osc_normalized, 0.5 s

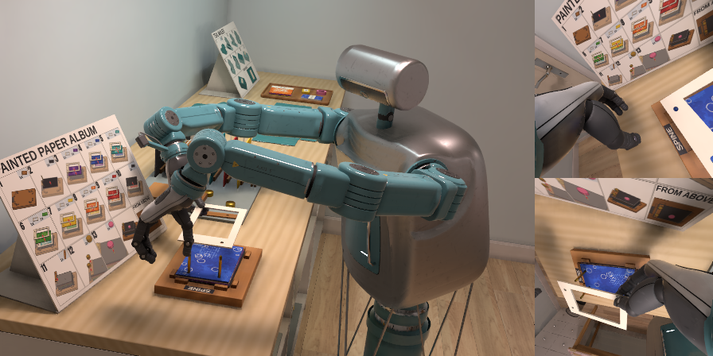R 600 72 126, -37 92 -16, 1 -16 -99, 0, tips 16 41 123, 21 52 125, 4 52 125. L 703 261 121, -19 6 -98, -93 30 20, 50, tips 15 -14 124, 21 -79 125, 4 -79 125. Base. Camera 933 1384 717, -32 -88 -35, -95 31 9

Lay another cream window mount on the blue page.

[-0.012, -0.009, -0.095, -0.013, -0.004, -0.014, 1.00, 0.000, 0.000, 0.000, 0.000, 0.000, 0.000, 0.006, -0.010, -0.010, 0.000, 0.000, 0.000, 0.000, 0.000, 0.000, -0.04, 0.000, 0.000, 0.000, 0.000, 0.000, 0.000, 0.000, 0.000, 0.000, 0.000, 0.000, 0.000]
